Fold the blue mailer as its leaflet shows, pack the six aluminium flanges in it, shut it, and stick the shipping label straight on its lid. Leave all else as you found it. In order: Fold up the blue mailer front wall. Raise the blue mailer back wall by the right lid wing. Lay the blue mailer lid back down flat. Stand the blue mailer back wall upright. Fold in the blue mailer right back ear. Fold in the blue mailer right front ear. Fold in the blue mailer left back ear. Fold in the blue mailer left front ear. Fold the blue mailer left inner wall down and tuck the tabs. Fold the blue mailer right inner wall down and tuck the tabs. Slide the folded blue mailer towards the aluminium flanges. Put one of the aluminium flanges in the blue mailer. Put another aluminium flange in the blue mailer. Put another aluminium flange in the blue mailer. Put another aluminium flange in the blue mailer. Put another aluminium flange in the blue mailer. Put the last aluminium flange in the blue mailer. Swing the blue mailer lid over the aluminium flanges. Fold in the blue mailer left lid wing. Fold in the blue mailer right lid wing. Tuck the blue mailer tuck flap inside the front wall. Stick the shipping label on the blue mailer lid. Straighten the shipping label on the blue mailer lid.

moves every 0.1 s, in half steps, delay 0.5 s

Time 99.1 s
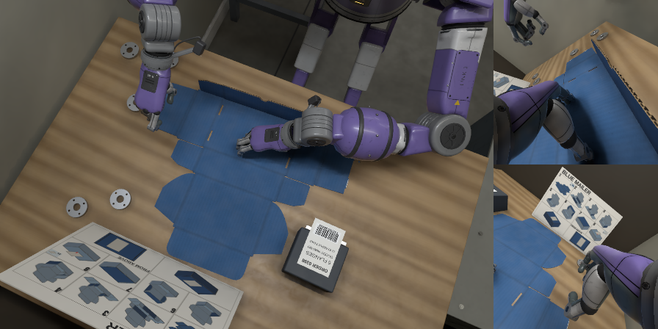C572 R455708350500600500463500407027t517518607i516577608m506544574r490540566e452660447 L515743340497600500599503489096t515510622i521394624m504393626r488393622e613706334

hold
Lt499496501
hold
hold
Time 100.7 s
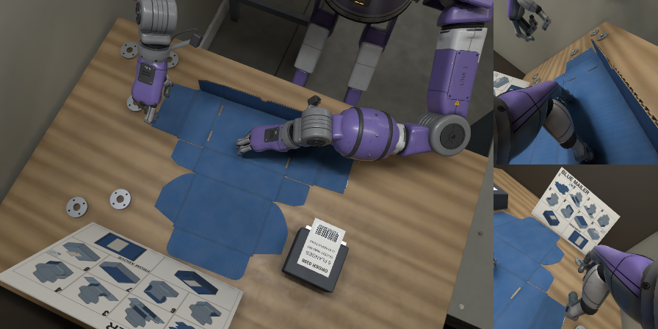C572 R453707353499600500463499407027t517518607i516577608m506544574r490540566e452660451 L514743340497600499599503489096t515510622i521394624m504393625r488393622e613706334

R476502520500508502500e504500518 L506530498m500506502
R476500520500508502500 Le498510500
R476502518500508500500e504504518
R478504518500508498500 Le496514500
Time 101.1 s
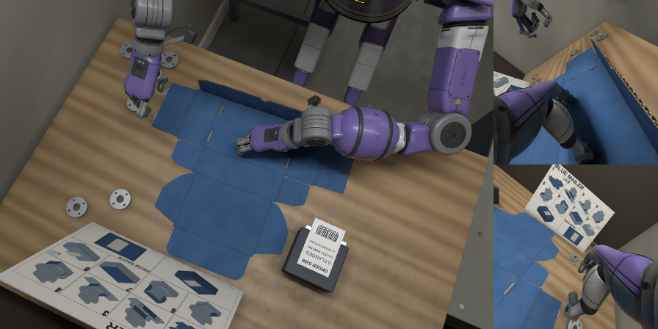C572 R449706357497600501459500409027t517518607i516577608m506544574r490540566e453660453 L514743341497600499599503489096t515510623i521394624m504393625r488393622e613705334

R480500514500506498500e504500516 Lt499497501
R484510518502506498500 Le498512500
R486506512498506498500 L506528498
R492514510500506496500
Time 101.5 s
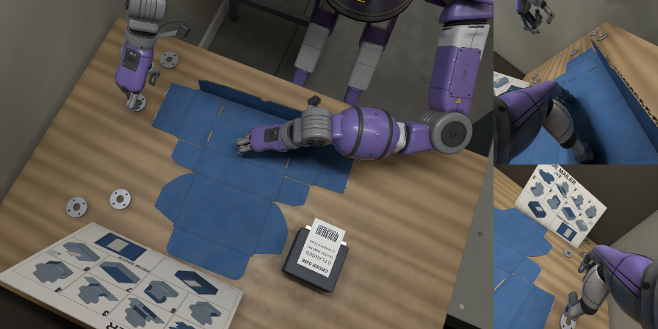C572 R443706362497600501453499412027t517518607i516577608m506544574r490540566e454661458 L515743341498600499599502489096t515510623i521394624m504393625r488393622e613704334

R494508504498504496500
R498514500498502494500e502520502
R502514496498502494500e500528498 Le498508504
R508512490500500494500e498528492 Le500502506
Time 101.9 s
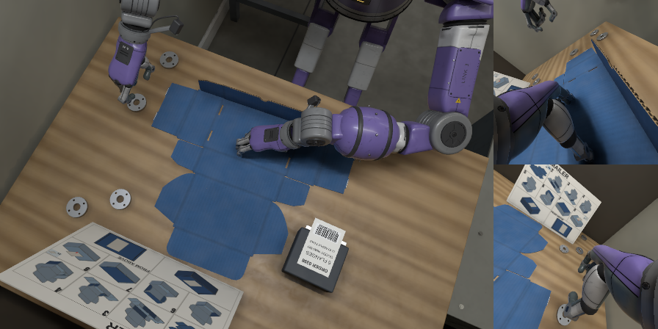C572 R440707365498600501449499414027t517518607i516577608m506544574r490540566e454662460 L514743340497600499599503489096t515510623i521394624m504394625r488393622e613704334

R512508482498498496500 Lt500498500
R522526474500494494500e496538478
R532534462500490492500e492546466 L506530498
R540528450500488494500e490540458 Lt500497501
